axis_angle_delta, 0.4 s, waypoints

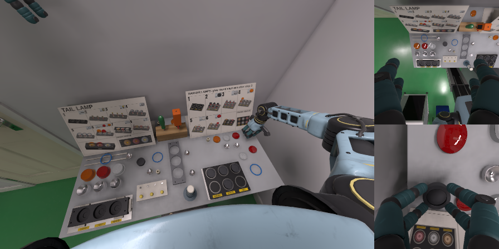R 464 -476 42, 0 0 -100, -18 98 0, 28, tips 19 -22 131, 19 23 130, -19 22 131, -19 -22 131. L 491 284 646, 0 0 -100, 0 -100 0, 112, tips 19 66 131, 19 -66 131, -19 -66 131, -19 66 131. Base. Head -10 54. Camera 127 -15 713, 58 -11 -81, -18 -98 0

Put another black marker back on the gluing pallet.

right position: -14.2 9.5 3.0; rotation: 0.03 -0.02 -1.00 5.0; gripper: 1.3; thumb: 0.0 0.3 -0.1; index: 0.0 -0.5 -0.1; middle: 0.0 -0.4 -0.1; ring: 0.0 0.4 -0.1
left position: -0.1 0.0 0.0; rotation: -0.15 -0.98 -0.10 0.1
base: 0.0 0.0 0.0
